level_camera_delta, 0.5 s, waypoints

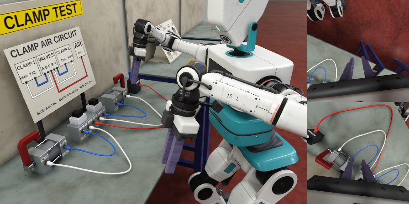R -117 484 1190, -24 97 -5, 22 0 -98, 30. L 22 485 566, -24 97 -6, 22 0 -98, 30. Base. Camera 677, -2 46 89, 100 4 0

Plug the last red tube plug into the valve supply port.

done
